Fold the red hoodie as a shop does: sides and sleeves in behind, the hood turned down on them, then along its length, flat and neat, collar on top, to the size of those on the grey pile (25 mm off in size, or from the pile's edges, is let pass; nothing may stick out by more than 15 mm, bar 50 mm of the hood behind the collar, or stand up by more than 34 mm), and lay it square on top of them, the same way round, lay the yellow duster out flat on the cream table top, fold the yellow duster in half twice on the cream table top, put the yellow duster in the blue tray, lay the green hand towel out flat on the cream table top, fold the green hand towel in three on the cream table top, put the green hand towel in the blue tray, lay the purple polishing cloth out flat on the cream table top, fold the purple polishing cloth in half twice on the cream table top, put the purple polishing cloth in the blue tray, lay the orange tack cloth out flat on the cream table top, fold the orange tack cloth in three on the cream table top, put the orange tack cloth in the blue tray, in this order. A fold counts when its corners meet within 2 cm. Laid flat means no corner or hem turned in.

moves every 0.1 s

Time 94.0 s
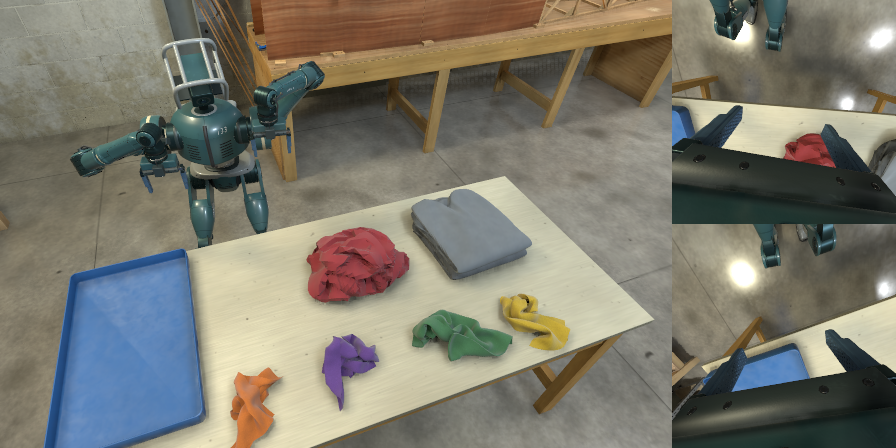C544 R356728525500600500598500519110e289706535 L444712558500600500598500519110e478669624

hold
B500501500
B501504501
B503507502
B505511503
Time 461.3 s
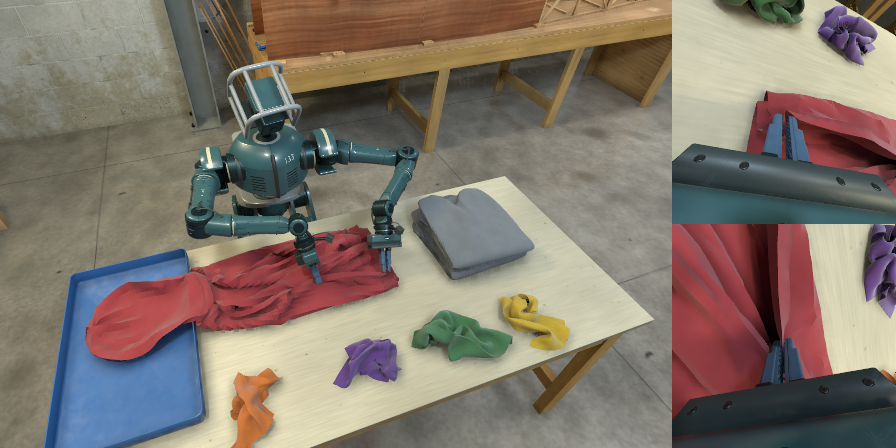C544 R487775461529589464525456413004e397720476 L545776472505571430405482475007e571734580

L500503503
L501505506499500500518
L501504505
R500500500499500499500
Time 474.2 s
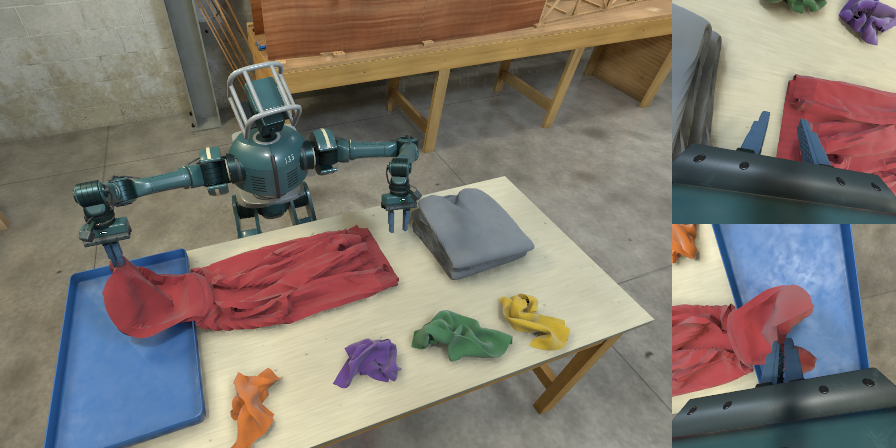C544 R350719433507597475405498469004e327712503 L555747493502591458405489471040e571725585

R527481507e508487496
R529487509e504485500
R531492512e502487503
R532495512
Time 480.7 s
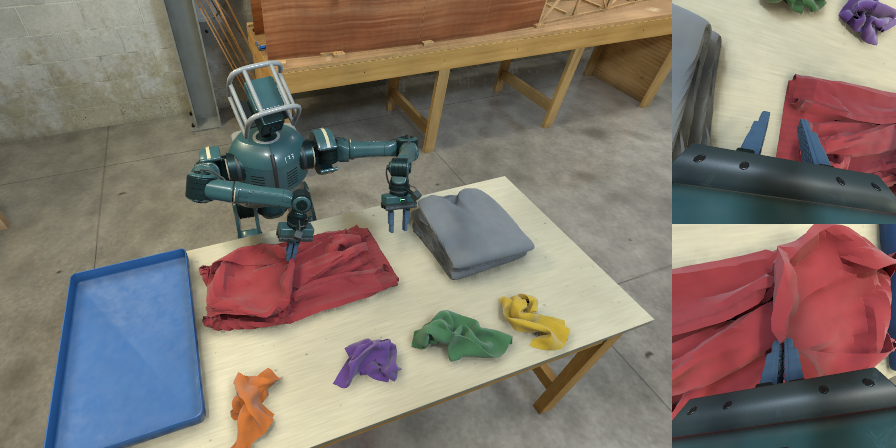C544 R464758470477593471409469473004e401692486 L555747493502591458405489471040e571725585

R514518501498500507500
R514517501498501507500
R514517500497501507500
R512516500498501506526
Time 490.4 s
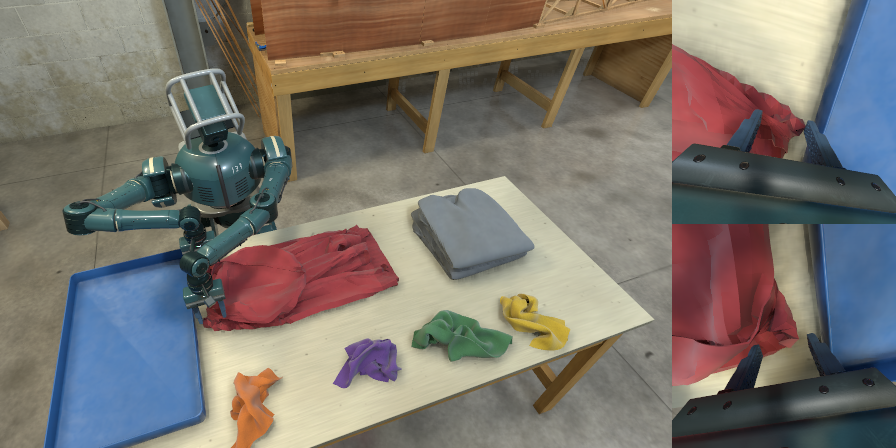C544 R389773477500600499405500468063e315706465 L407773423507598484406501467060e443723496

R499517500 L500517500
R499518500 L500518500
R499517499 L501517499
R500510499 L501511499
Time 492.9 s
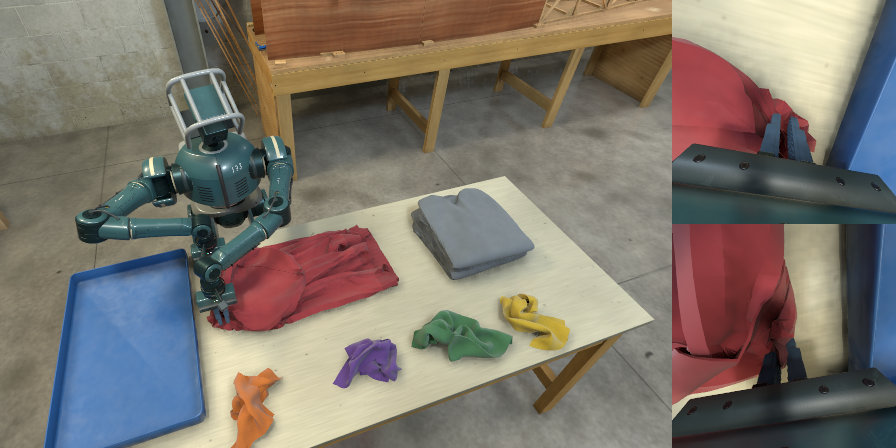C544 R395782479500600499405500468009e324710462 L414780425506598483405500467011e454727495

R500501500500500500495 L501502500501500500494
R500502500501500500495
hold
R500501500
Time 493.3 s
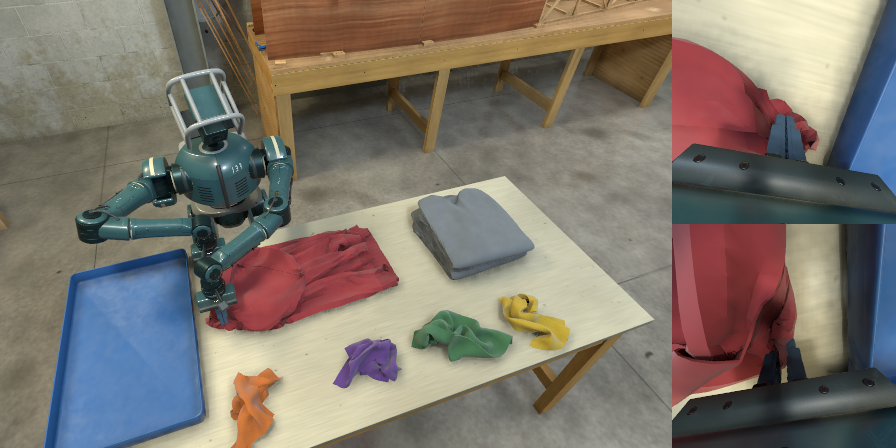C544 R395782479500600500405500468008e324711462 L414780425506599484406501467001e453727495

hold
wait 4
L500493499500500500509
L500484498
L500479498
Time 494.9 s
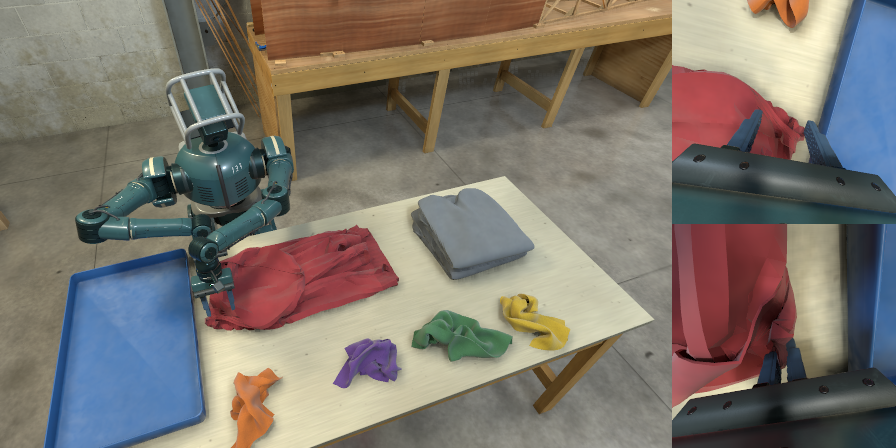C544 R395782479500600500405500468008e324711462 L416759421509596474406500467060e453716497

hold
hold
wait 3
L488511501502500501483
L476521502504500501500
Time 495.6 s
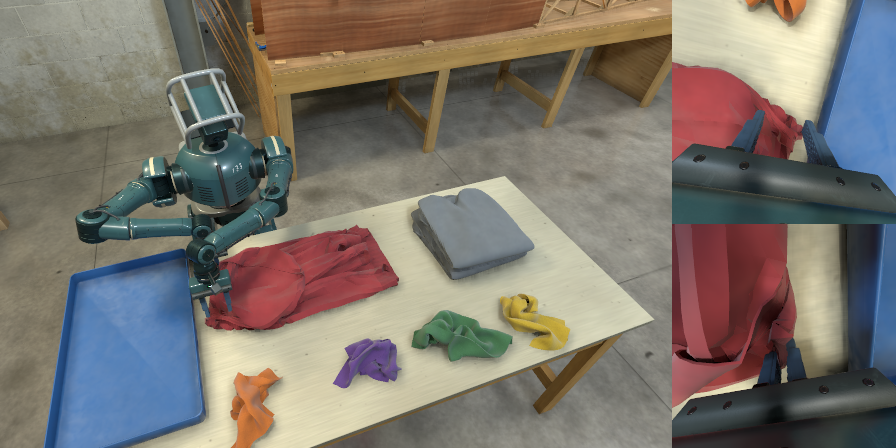C544 R395782479500600500405500468008e324711462 L413762421508597476405500467049e451717496

L472525503504500501500
L475524505503500501500
L485522503502500501500
L495519501
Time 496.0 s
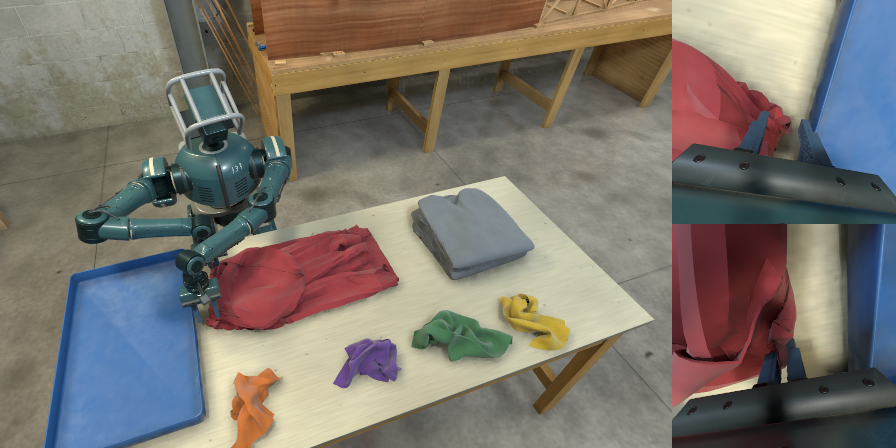C544 R395782479500600500405500468008e324711462 L404771422507598480405500467043e442722496

L501518500
L501518500
L500518500
L500516501
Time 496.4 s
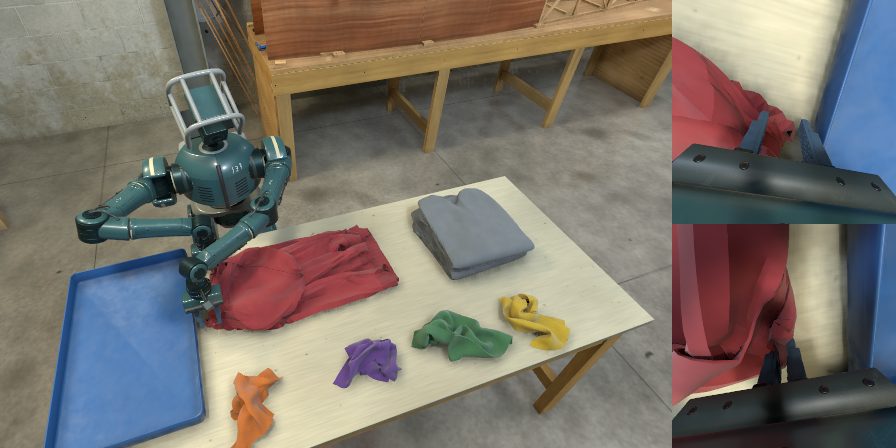C544 R395782479500600500405500468008e324711462 L404779422507598480405500467043e443726495

L500511500
hold
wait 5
L500503500
hold
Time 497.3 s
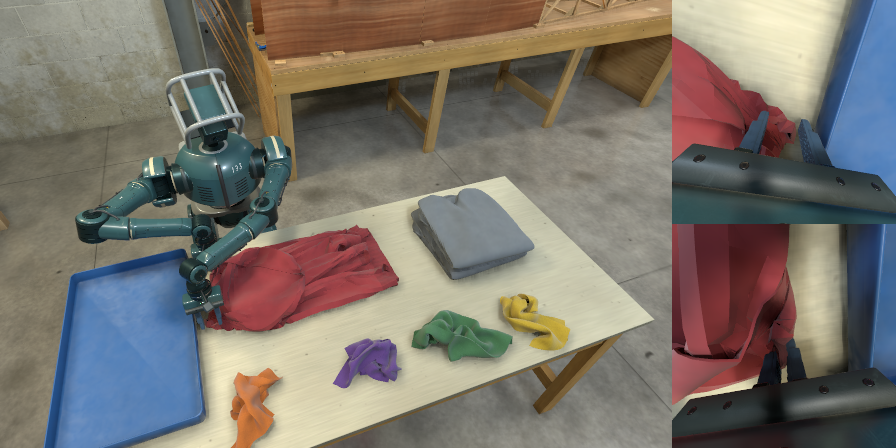C544 R395782479500600500405500468008e324711462 L404781423508598480405501467042e443727495

hold
L500504500500500501486
hold
L499503500
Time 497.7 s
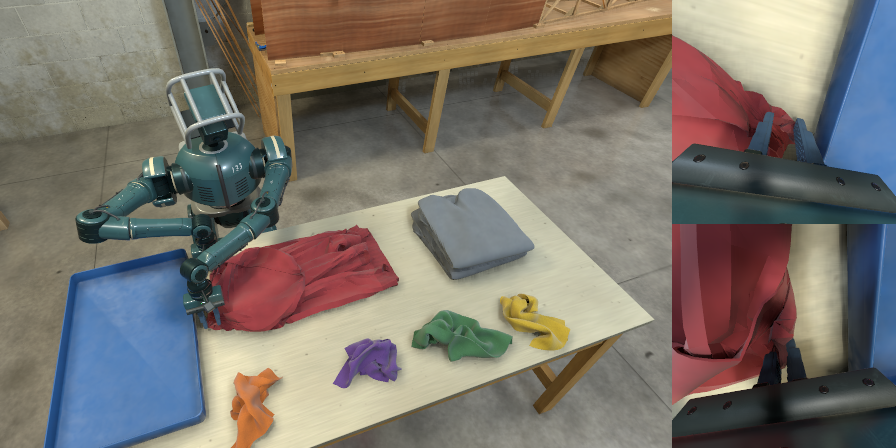C544 R395782479500600500405500468008e324711462 L405781423508598480406501467029e443727495

L498503500501501501497
hold
L498503499500500501500
L498503499500500501490
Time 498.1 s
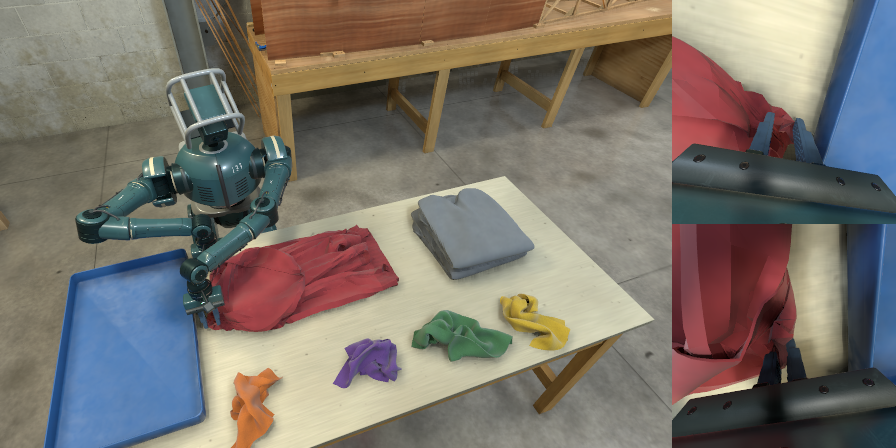C544 R395782479500600500405500468008e324711462 L405781423508598481405501468023e443727495

L498503500500500501490
L498503500500500501493
hold
hold
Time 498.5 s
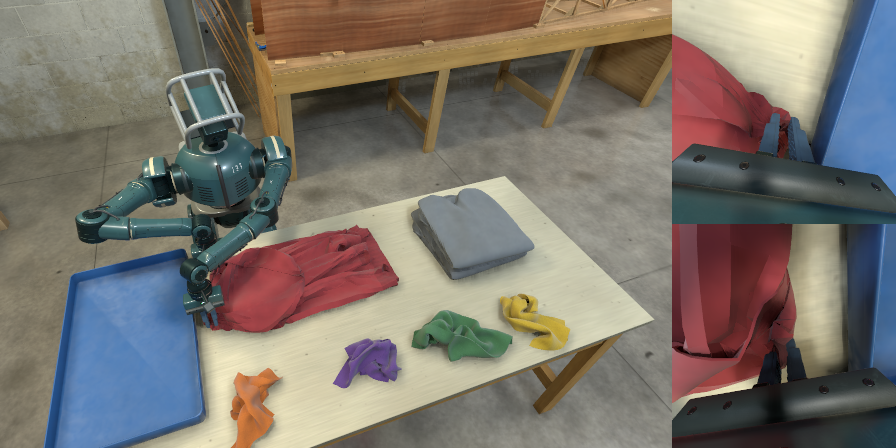C544 R395782479500600500405500468008e324711462 L405781423507598481405501468014e443727495

hold
L499504500500500501493
L499504500500500501493
hold
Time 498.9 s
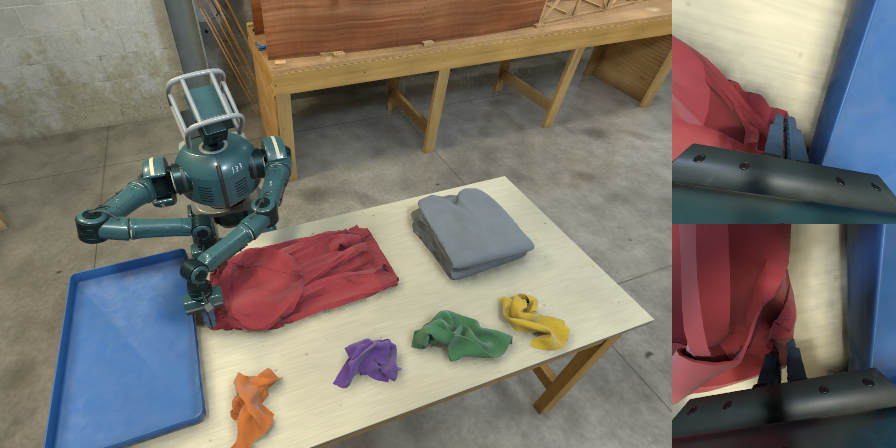C544 R395782479500600500405500468008e324711462 L404781423507598481405500468005e443728495

hold
hold
L500502499
L500503499
hold
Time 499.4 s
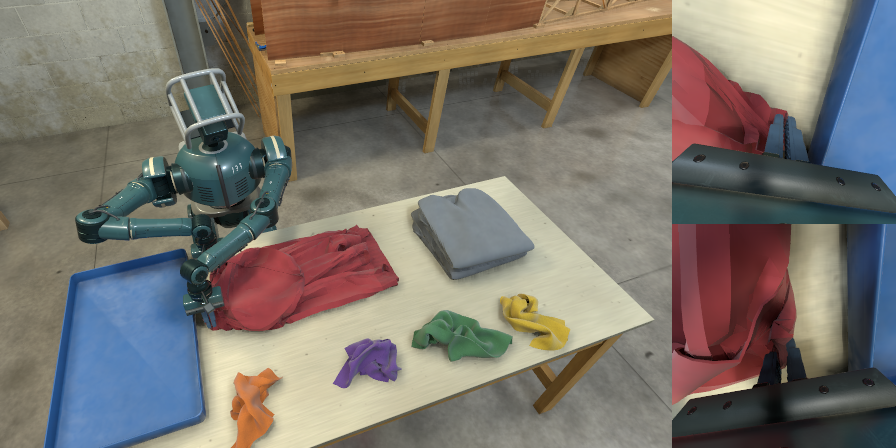C544 R395782479500600500405500468008e324711462 L404782422506598481405500468005e443728495

hold
hold
L501503500
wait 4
L501503499
hold
hold
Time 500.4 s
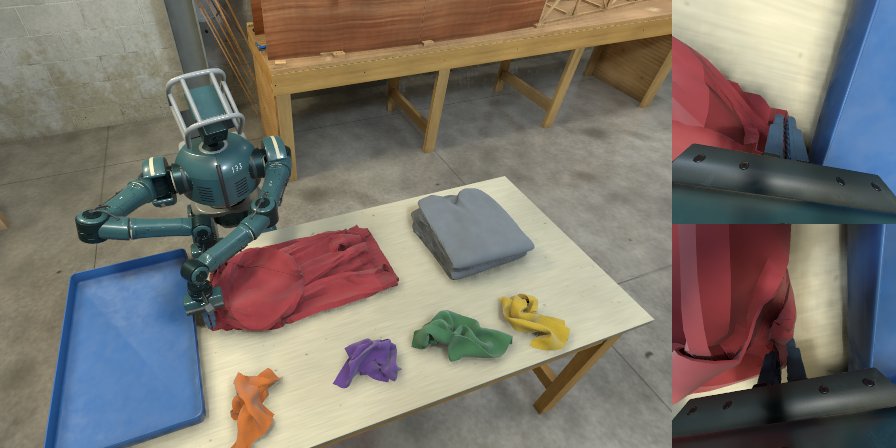C544 R395782479500600500405500468008e324711462 L404782422506598481405500468005e443728495

hold
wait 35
R503490501500499500500 L505491500
R506479503 L509478500
R508474503 L510471500
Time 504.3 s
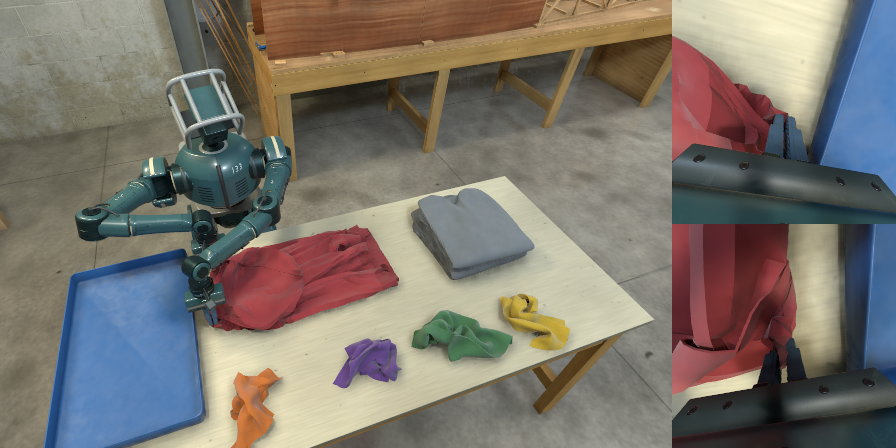C544 R397776480500600500405500467008e324708462 L407776422506598481405500468004e445725495

R508473503 L509469500
R506473503 L510470500
R505474503 L511471500
R506475504 L511471500
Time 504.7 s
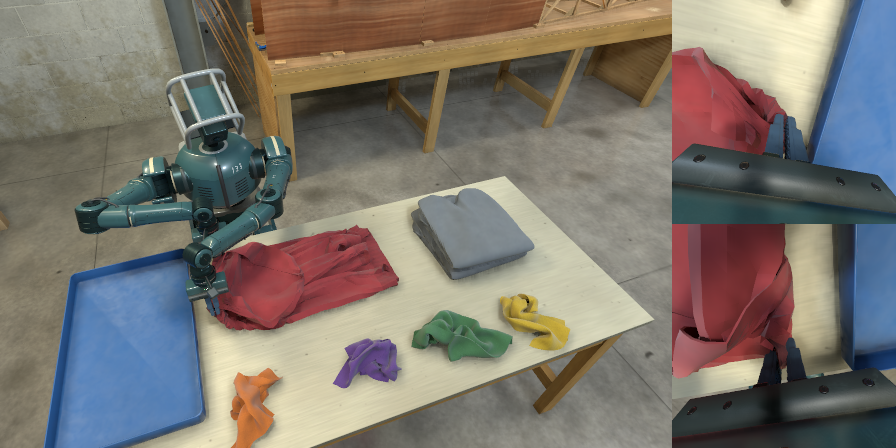C544 R400764481500600500405500467008e326703464 L411762423506598481405500468004e448718496

R508475504 L511472501
R511476505499500501500 L513473503499500500500
R514476505498500502500 L517474504498500501500
R516477505497500503500e522481507 L520474504498500502500
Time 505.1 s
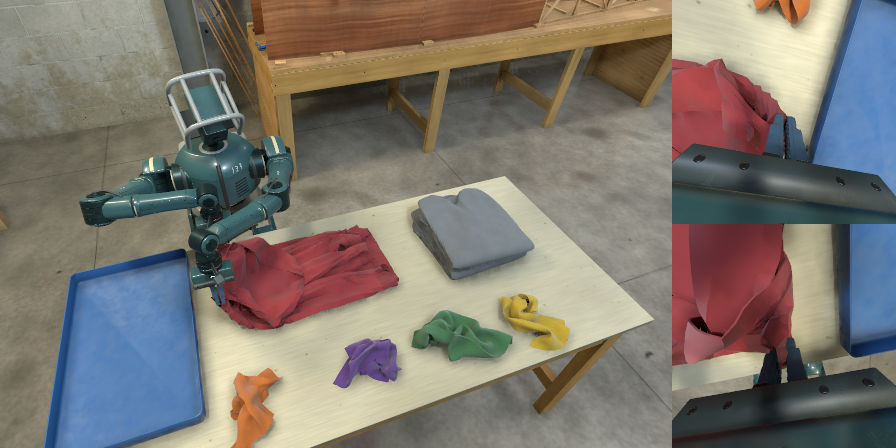C544 R405753483498600498406498467008e332697465 L418750424506598479405498468004e454712497

R517477505497500502500 L520473504
R517477506497500502500 L519473506499500502500
R517476506498500502500 L519473506498500502500
R517476505498500503500 L519473505498500502500
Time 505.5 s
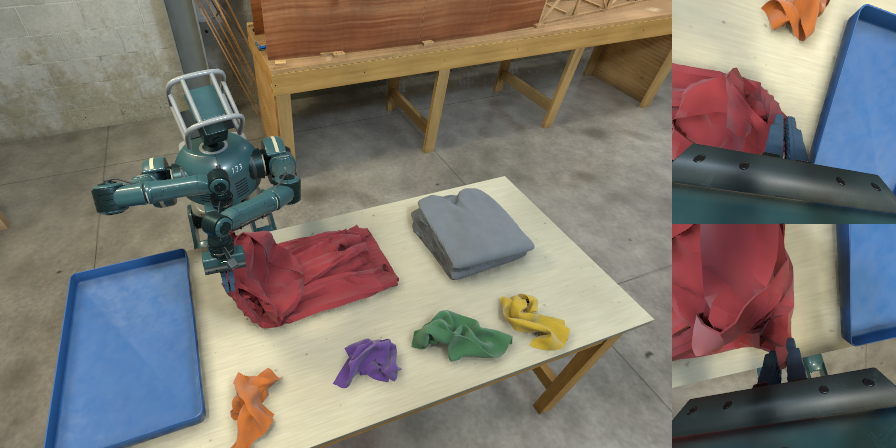C544 R413743486495600494406493467008e342689469 L427738426503597476405495468004e463707500

R517476505497500503500 L518473504499500502500
R516477506497500502500 L518473504499500502500
R515478507497500502500 L518474504498501502500
R509487504 L511484502499501501495
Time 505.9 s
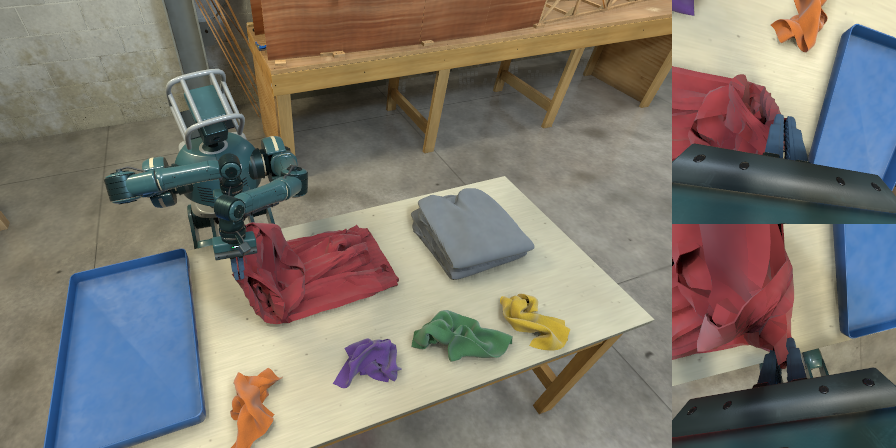C544 R419734488492599490406489468008e351684474 L434728428500597474405491469004e469702503

R503496502 L504495500500500500500
hold
L499500500
hold
hold
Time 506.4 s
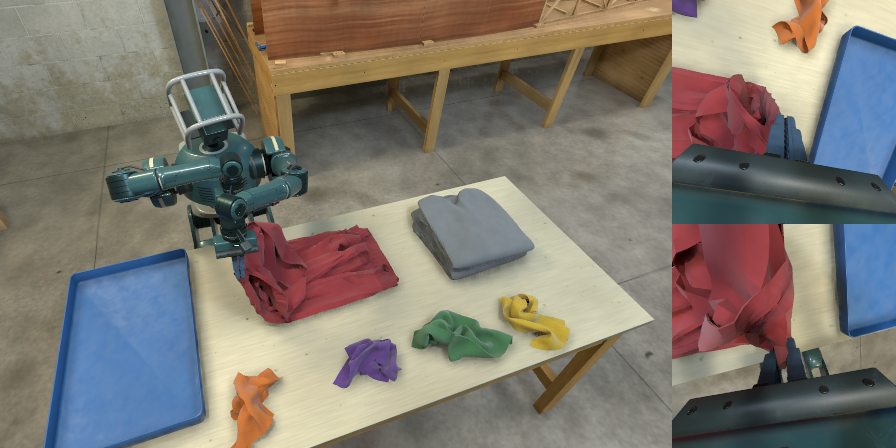C544 R420733488492599490406489468008e352683475 L435727428500597474405491469003e469701504

hold
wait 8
R503491501499500501500 L505490501
R506483501498500502500 L511481502500500501500
R508480503497500503500 L513477503
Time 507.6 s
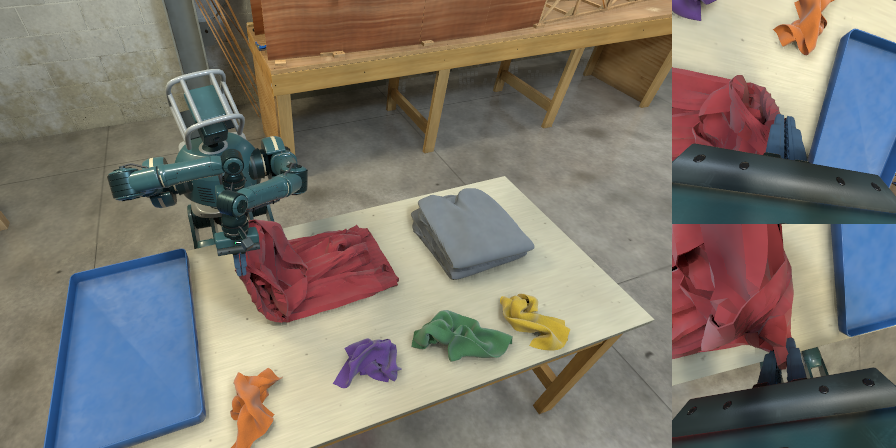C544 R421729489490599488406487468008e354681476 L437723429499597474405491469003e469699504

R508480503497500503500 L512478503500500501500
R508480501498500503500e511485516 L511479503500500501500
R507481500498500502500e508482519 L510480503500500501500
R504488500498500501500 L507487502
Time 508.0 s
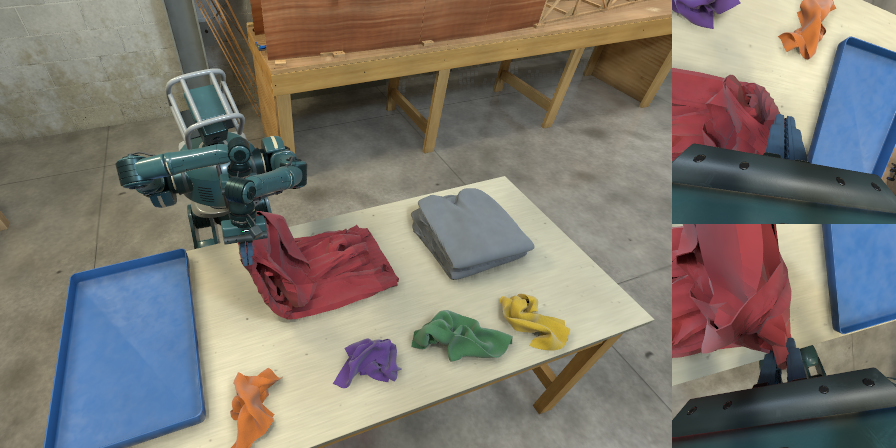C544 R425721489486598485407482468008e359675483 L442713430497597474406489469003e468695506

R501496500
hold
hold
L499499500
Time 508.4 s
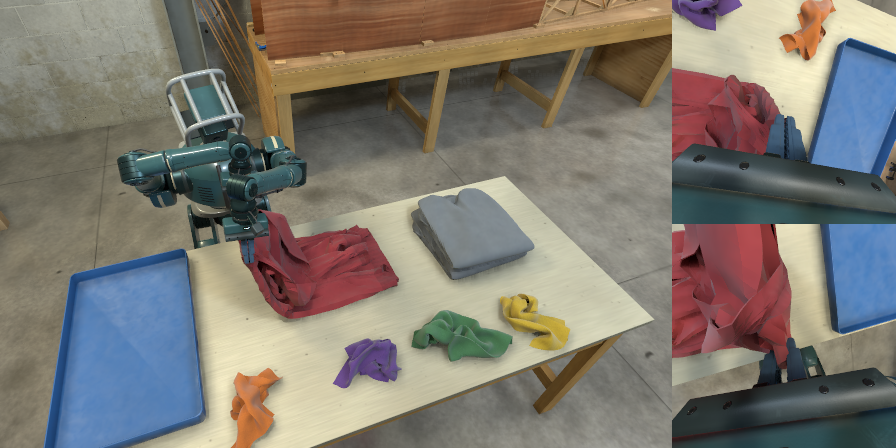C544 R425720489486598484407482469008e359675484 L443712430498597474406489469003e468694506

hold
hold
B500501500
B500504500
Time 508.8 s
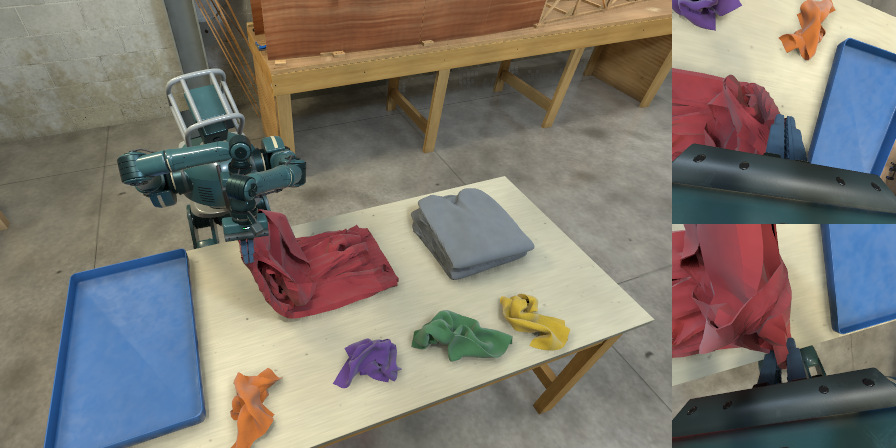C544 R425720489486598484407482469008e359675484 L442712430498597474406489469003e468694506

B500508500
B500512500
B500516500
B500519500
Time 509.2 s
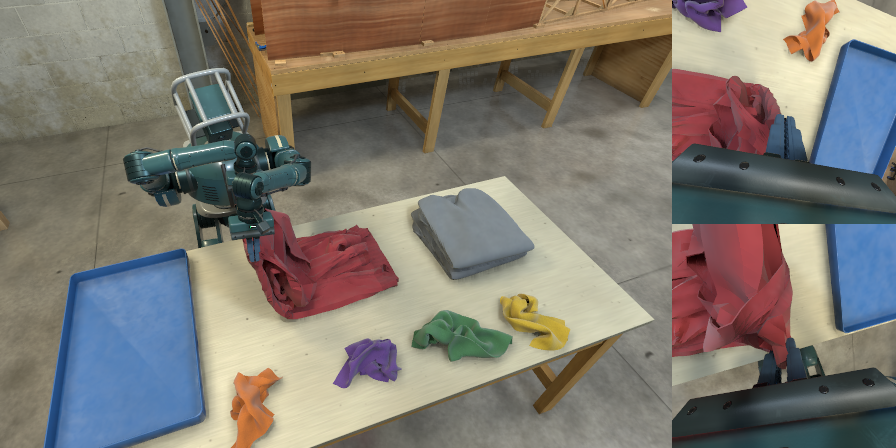C544 R429720491486598484407482469008e364675486 L446712431498597474406489469003e472694508

B500523500
B499526500
B499530500
B500532501
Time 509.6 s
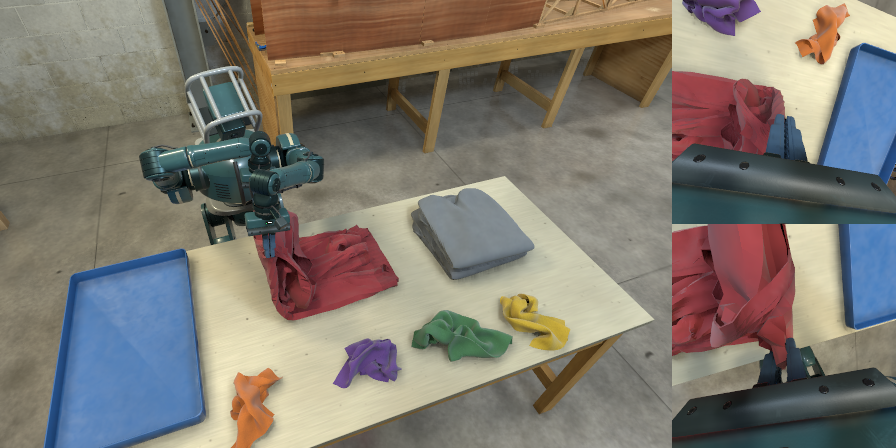C544 R440720495486598484407482469008e375675490 L458712436498597474406489469003e483694512

B500533501
L500500500 B500535500
B500536500
B499537500
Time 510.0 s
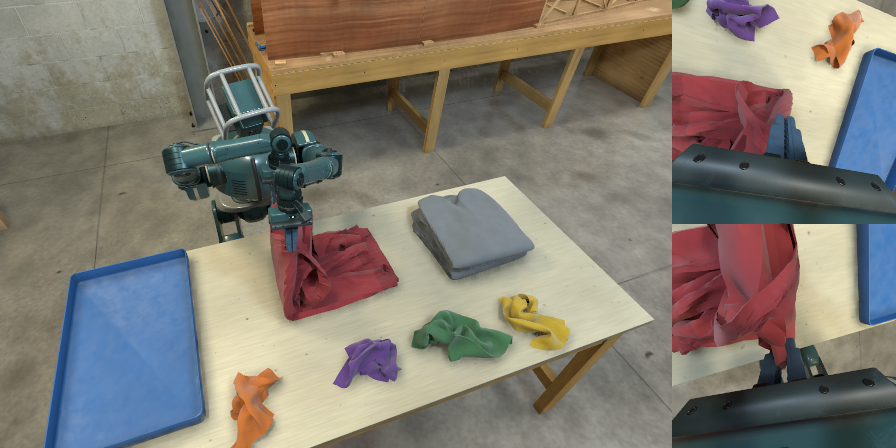C544 R455720500486598484407482468008e390675495 L473712441498597474406489469003e498694517

B499537500
B500537500
B500536500
B500534500
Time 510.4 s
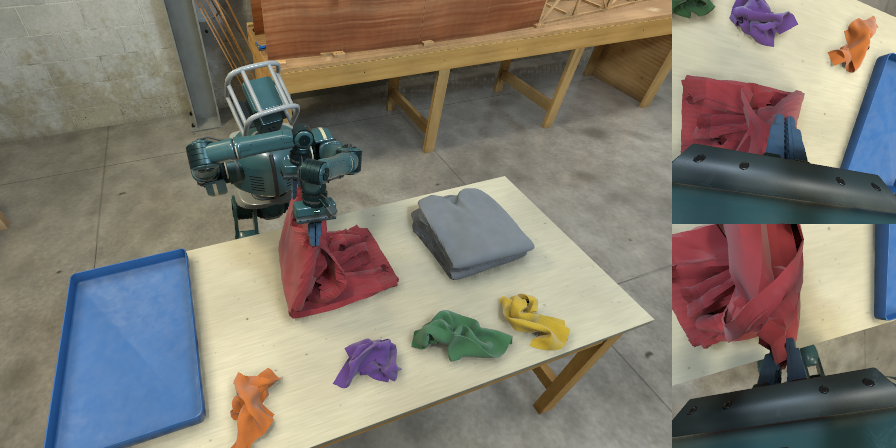C544 R471720506486598484407482468008e405675500 L489712446497597474406489468003e514694523

B499532500
B499530500
B500528501
B500525501
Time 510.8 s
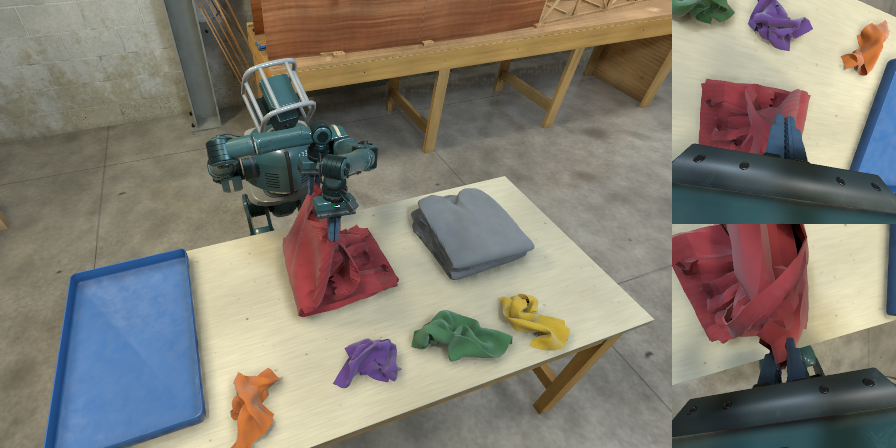C544 R484720510486598484407482468008e418675505 L502712451498597474406489468003e526694528

B500522500
B500518500
B500514500
B500510500
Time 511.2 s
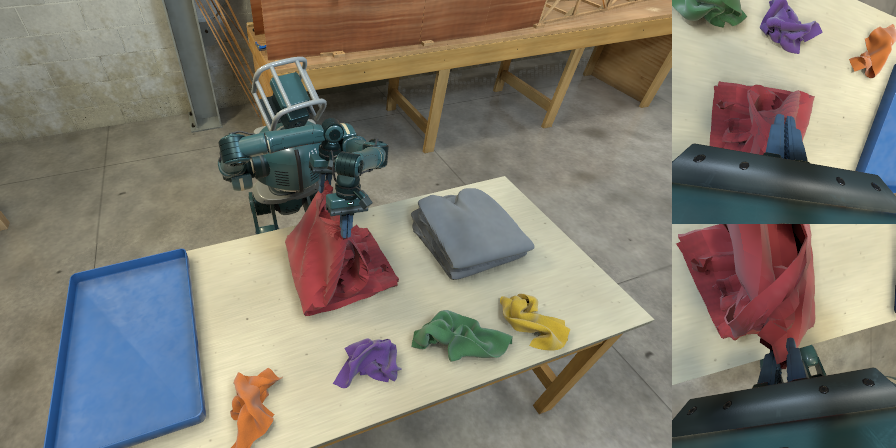C544 R492720513486598484407482468008e426675508 L510712454497597474406489468003e534694530

B500506500
hold
hold
hold
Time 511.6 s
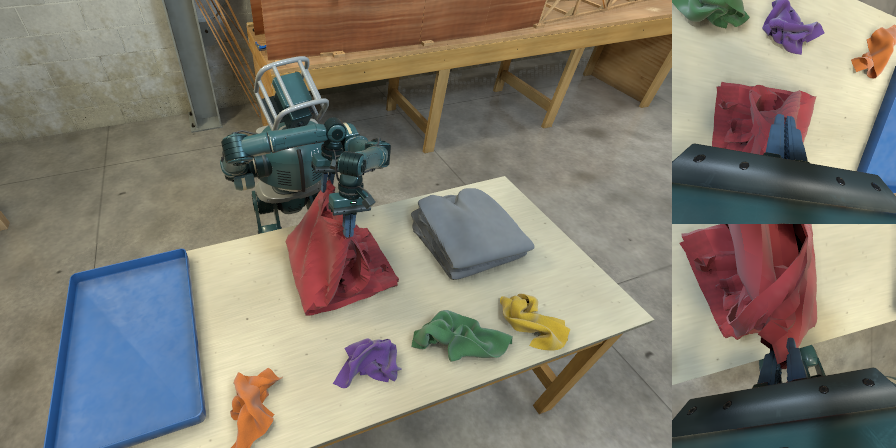C544 R493720514486598484407482468008e427675508 L511712454498597474406489468003e536694531

R500500500
hold
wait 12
B500502500
B500508500
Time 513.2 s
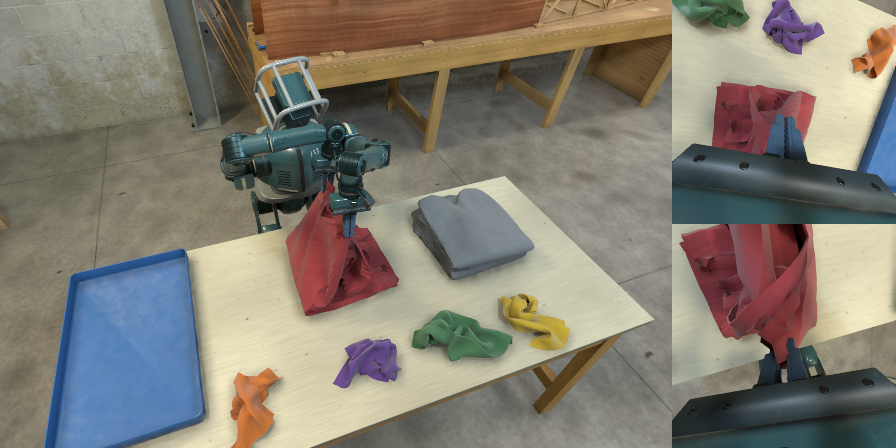C544 R493720513486598484407482468008e428675508 L511712454498597474406489468003e536694531

B500517500
B500524500
B500528499
B500528499
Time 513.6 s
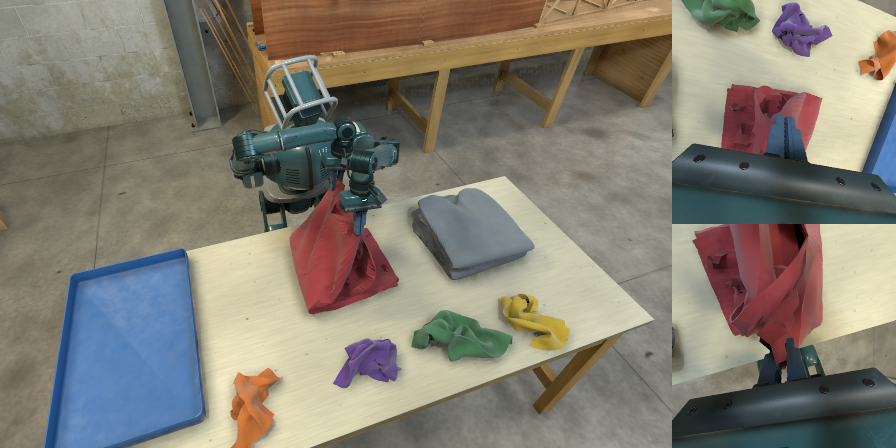C544 R502720517486598484407482468008e436675511 L520712458498597474406489468003e545694534

B500527500
B500522500
B500516500
hold
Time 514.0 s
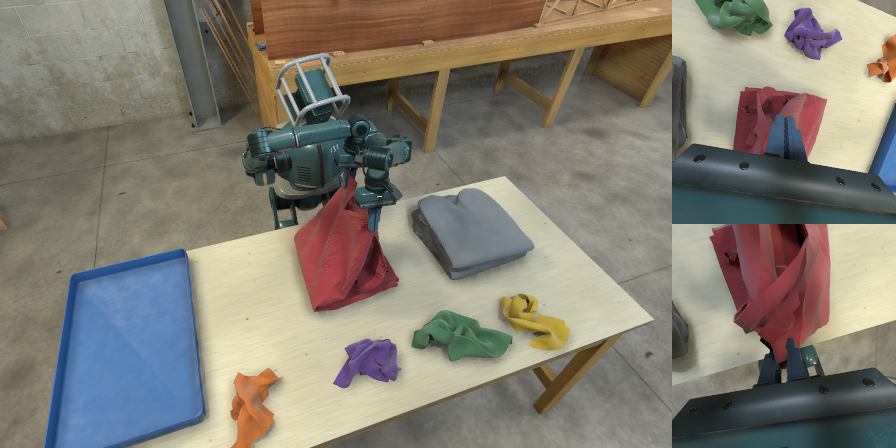C544 R512720520486598484407481468008e446675515 L530712461497597474406489468003e555694537

hold
hold
hold
hold
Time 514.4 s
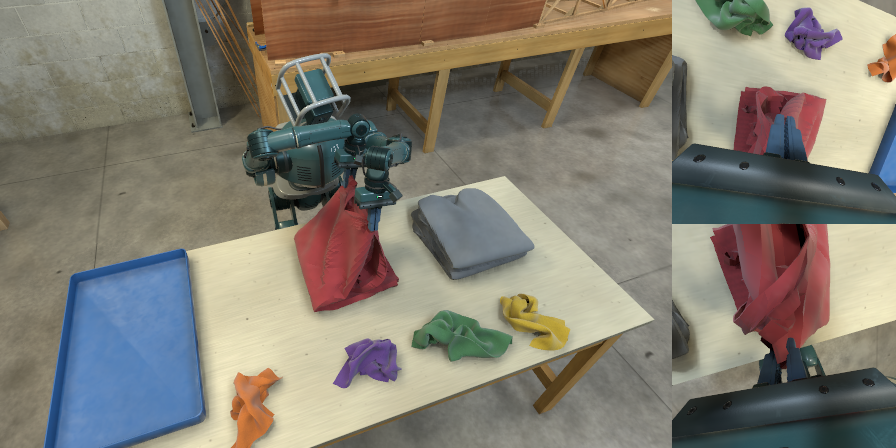C544 R512720520486598484407482468008e446675515 L529712461498597474406489468003e554694537

hold
hold
hold
hold
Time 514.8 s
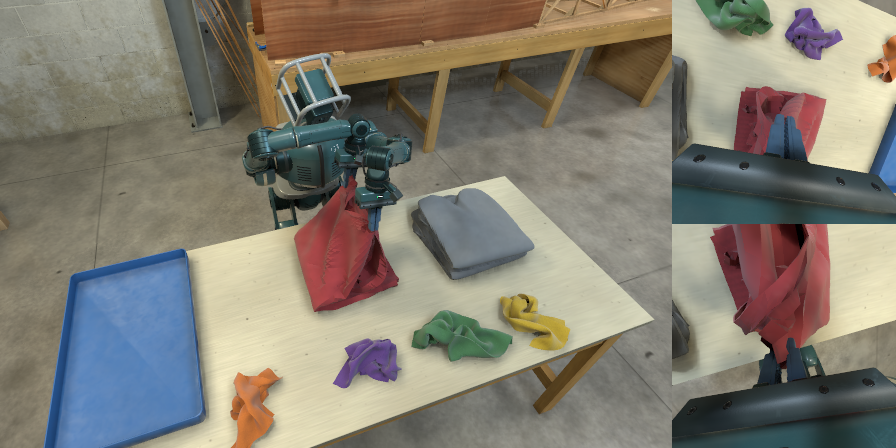C544 R512720520486598484407482468008e446675515 L529712461498597474406489468003e554694537

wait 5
R501502501 L501502500
R506511503500500501500 L508511501499500502500
R512520506 L516522502499501505500
R515524507500501501500 L521526502499501506500
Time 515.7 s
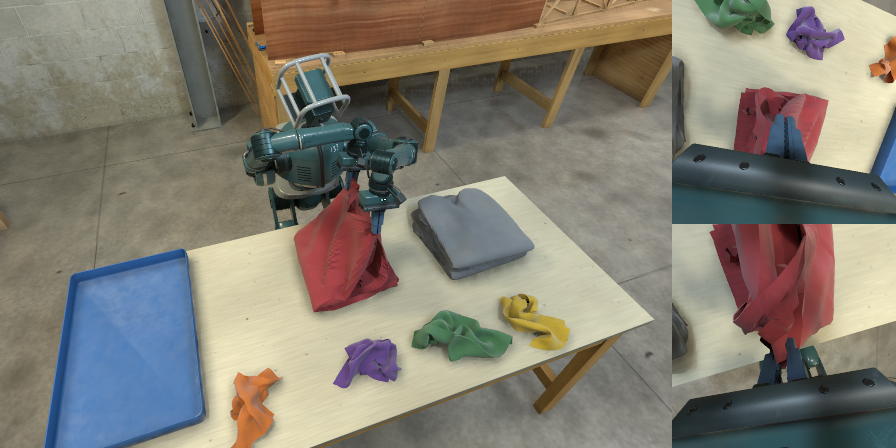C544 R514725521485598484407481468008e449676514 L533717461494596473406486469003e562698538

R514524507500501502500 L520526503498501506500
R513524507 L519525503498501505500
R514525507500500501500 L520525503499501505500
R514526507500500502500 L520525503499501505500
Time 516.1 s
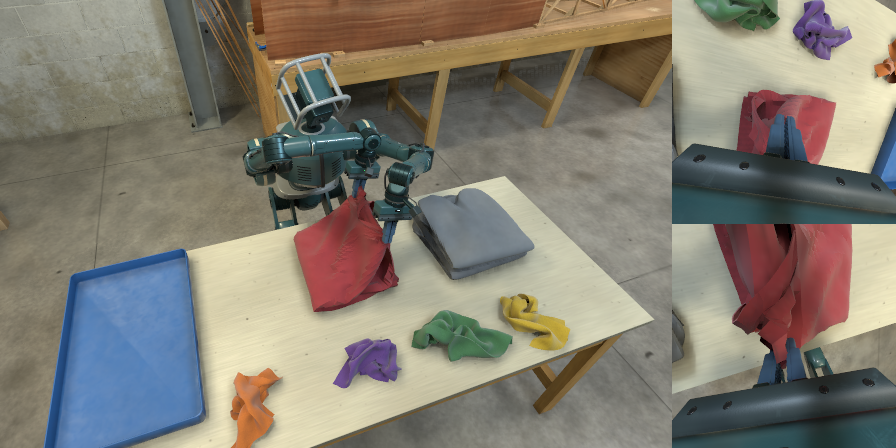C544 R520735524483597484407479469008e457680515 L541727462487595471407478471003e576707542

R513523507 L519523503498501505500
R508514504 L511514502
L503505501500500501500
hold
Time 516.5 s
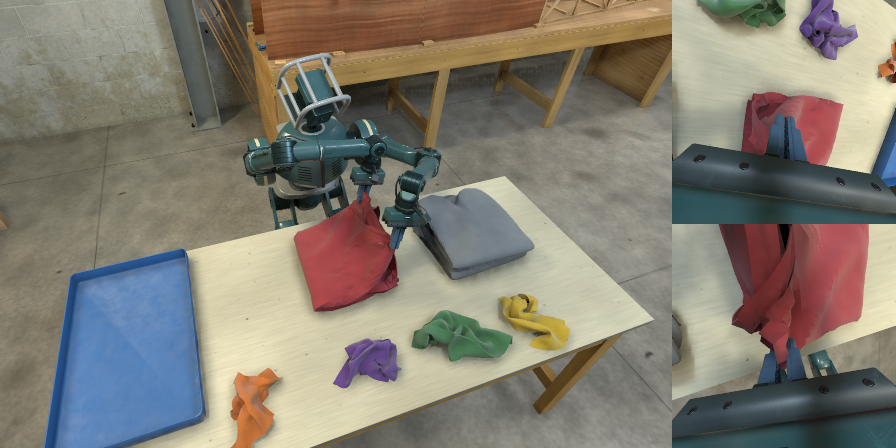C544 R524743526482597484408477469008e462683515 L547735464481593470408473472003e583713545

hold
R500500501
hold
hold
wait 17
